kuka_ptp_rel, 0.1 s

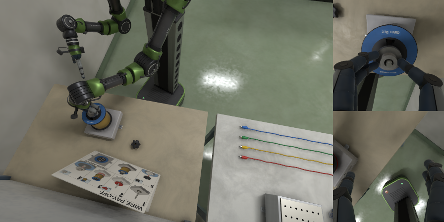R joints 13 -7 133 -141 92 -68, 473 -236 1065, 34 -6 -94, -45 -88 -11, 126, tips 0 -75 146, 12 74 147, -12 74 147. L joints -13 34 82 33 -92 131, 651 23 1076, -2 0 -100, 33 -94 -1, 34, tips 0 25 145, 12 -26 147, -12 -26 147. Torso joints 735. Base. Camera 719 539 1836, -33 -21 -92, -52 85 -1

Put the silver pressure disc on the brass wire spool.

L: PTP_REL {A1 -0.02, A2 -0.05, A3 -0.26, A4 -0.01, A5 0.28, A6 -0.16}
L: GRIP(18.7)
